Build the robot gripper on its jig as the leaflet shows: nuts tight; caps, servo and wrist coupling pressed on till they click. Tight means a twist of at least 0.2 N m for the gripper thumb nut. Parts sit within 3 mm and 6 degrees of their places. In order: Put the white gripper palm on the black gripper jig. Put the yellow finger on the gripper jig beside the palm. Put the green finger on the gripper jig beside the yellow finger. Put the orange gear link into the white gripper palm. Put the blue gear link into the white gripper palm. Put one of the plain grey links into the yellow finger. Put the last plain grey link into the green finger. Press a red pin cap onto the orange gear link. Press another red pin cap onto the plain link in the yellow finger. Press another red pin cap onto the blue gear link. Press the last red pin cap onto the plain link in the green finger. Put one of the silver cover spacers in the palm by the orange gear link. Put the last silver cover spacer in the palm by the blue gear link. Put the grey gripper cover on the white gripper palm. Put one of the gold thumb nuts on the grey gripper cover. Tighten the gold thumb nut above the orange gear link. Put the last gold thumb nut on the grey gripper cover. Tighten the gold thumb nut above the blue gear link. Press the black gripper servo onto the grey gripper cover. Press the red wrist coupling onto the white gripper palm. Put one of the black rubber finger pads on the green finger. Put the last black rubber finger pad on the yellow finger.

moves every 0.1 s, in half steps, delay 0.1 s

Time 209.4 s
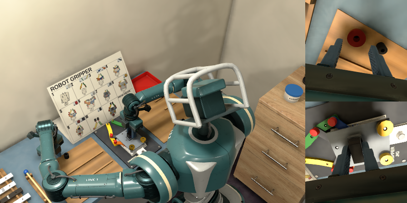C545 R488830528500600500566500425028e554773563 L404831491501600500553500585052e429768421

R504458499 L499506501
R518438516
R537432534
R559454554e567468533
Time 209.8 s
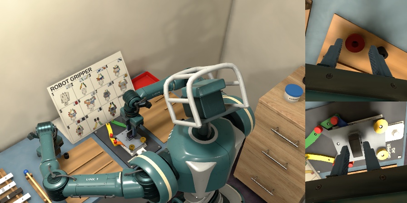C545 R489822529500600500566500425028e555769564 L403834492500600500554500584052e429769422

R574480567
R584496575
R587500578
R585498576
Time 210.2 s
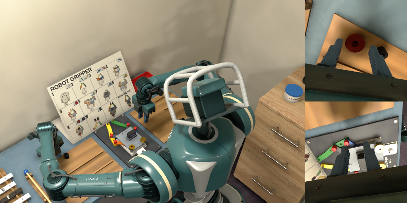C545 R504816542500600500566500425028e573765571 L404834492500600500554500584052e429769422

R581496575
R580500573
R577506570
R558516553
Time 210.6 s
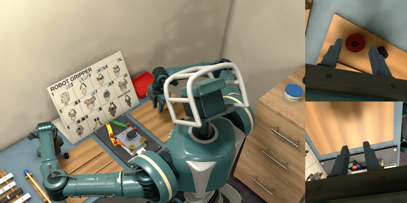C545 R521815558500600500566500425028e594764574 L404834492500600500553500584052e429769422

R534522531
R514518512
hold
L500500500500502500500
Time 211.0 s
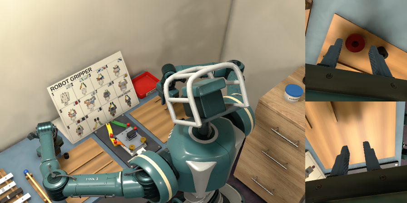C545 R529819566500600500566500425028e604765573 L404834492500600500553500584052e429769422

hold
hold
L499510499
L497522497
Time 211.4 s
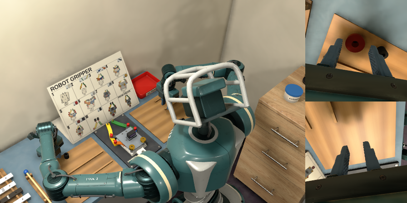C545 R529819566500600500566500425028e604765573 L404834492500600500554500584052e429769422

L497528497
L499524499
L500514500
L500506500
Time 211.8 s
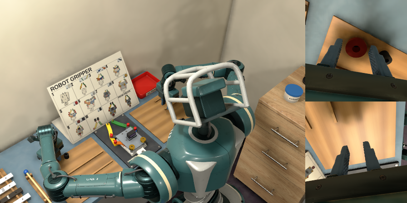C545 R529819566500600500566500425028e604765573 L403838492500600500554500584052e429771422

hold
L500500500500498500478
hold
L500500500500500500500
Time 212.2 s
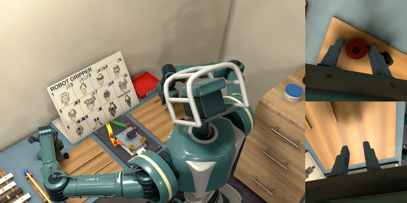C545 R529819566500600500566500425028e604765573 L403839492500600500554500584049e429771423

hold
hold
hold
L501480501
